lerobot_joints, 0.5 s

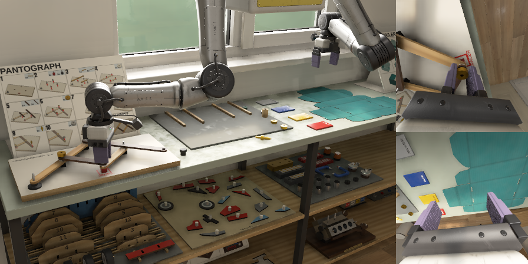R joints -36 17 35 132 33 -106 -12, 165 -447 189, 0 0 -100, 0 -100 0, 94. L joints -26 3 77 94 25 -92 -17, -46 604 68, -1 0 -100, -85 52 1, 23. Torso joints 503. Base. Camera -1130 929 600, 80 -47 -38, -50 -87 2
{"right_j1.pos": -35.5, "right_j2.pos": 17.2, "right_j3.pos": 34.8, "right_j4.pos": 132.3, "right_j5.pos": 33.4, "right_j6.pos": -106.0, "right_j7.pos": -12.4, "right_grip.pos": 100, "left_j1.pos": -25.7, "left_j2.pos": 3.3, "left_j3.pos": 77.2, "left_j4.pos": 94.4, "left_j5.pos": 25.3, "left_j6.pos": -91.6, "left_j7.pos": -16.6, "left_grip.pos": 24, "t1.pos": 502.6, "forward.pos": 0.0, "left.pos": 0.0, "turn_left.pos": 0.0}

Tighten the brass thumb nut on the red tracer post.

{"right_j1.pos": -35.5, "right_j2.pos": 17.2, "right_j3.pos": 34.8, "right_j4.pos": 132.2, "right_j5.pos": 33.4, "right_j6.pos": -105.9, "right_j7.pos": -12.4, "right_grip.pos": 100, "left_j1.pos": -39.4, "left_j2.pos": 8.3, "left_j3.pos": 62.8, "left_j4.pos": 94.3, "left_j5.pos": 38.2, "left_j6.pos": -82.7, "left_j7.pos": -62.9, "left_grip.pos": 0, "t1.pos": 503.0, "forward.pos": 0.0, "left.pos": 0.0, "turn_left.pos": 0.0}
